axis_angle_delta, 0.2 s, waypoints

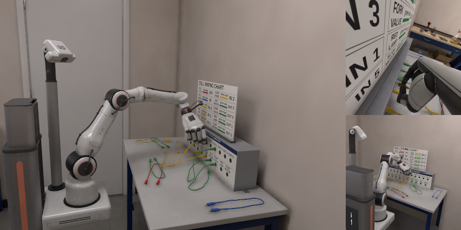R 720 23 128, 31 -4 -95, -13 -99 0, 0, tips 25 53 154, 26 78 157, 9 64 88, -15 61 79, -31 59 72. Base. Camera 37 -1193 573, 37 91 -20, 93 -37 4

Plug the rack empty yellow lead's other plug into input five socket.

position: 0.6 0.0 0.0; rotation: -0.03 0.04 -1.00 1.6; thumb: 0.4 2.1 -1.2; index: 0.4 -1.9 -1.1; middle: 0.0 0.0 0.0; ring: 0.0 0.1 -0.1; little: 0.1 0.0 0.1
base: 0.0 -0.1 0.0
